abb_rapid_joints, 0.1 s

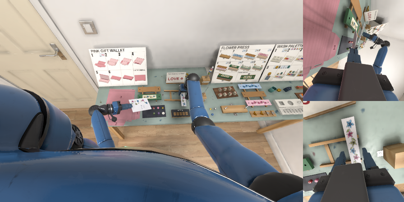R joints -9 32 56 1 -79 -3, 650 -119 46, 16 4 -99, 20 -98 0, 54. L joints 41 -8 95 67 -95 -5, 425 244 98, 53 -76 -38, 21 -31 93, 1. Torso joints 736. Base. Head 13 61. Camera 94 15 844, 47 11 -87, 22 -97 0
T_ROB_R: MoveAbsJ [-9.3,32.1,56.4,0.7,-78.8,-2.5], vmax, fine, tool0;
T_ROB_R: g_MoveTo 53.9;
T_ROB_L: MoveAbsJ [41.0,-8.1,95.3,67.4,-94.8,-5.2], vmax, fine, tool0;
T_ROB_L: g_MoveTo 0.5;
Set_torso [735.7];
Set_base [0.0,0.0,0.0];
Set_head [12.9,61.0];

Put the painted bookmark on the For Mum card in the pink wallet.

T_ROB_R: MoveAbsJ [-9.3,32.9,51.7,0.7,-74.8,-2.6], vmax, fine, tool0;
T_ROB_L: MoveAbsJ [41.0,-8.1,95.2,67.4,-94.7,-5.2], vmax, fine, tool0;
T_ROB_L: g_MoveTo 0.0;
Set_base [0.0,-0.1,0.0];
Set_head [12.8,60.9];
